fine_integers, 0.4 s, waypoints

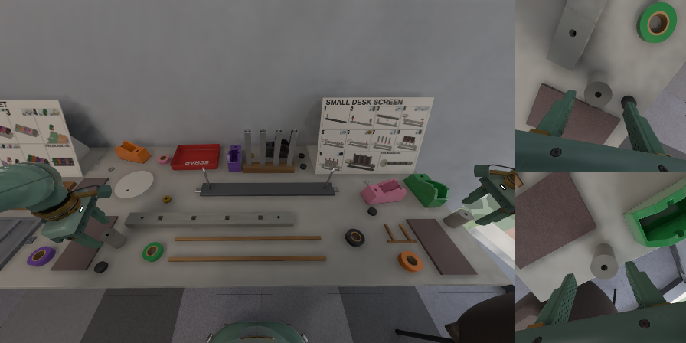R 429 -656 91, -1 1 -100, 97 -25 -1, 63. L 364 434 89, -1 0 -100, -96 -27 1, 62. Base. Head 0 47. Camera 164 0 548, 68 0 -73, 0 -100 0
42921,-65556,9060,-24767,-19131,59,6252,36449,43406,8877,24970,-18995,-85,6179,0,0,0,8,8205

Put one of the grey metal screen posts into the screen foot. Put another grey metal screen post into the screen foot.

43594,-65936,4980,-24776,-19329,54,6252,36876,43392,4897,25062,-18888,-81,6179,16,-5,-2,4,8199
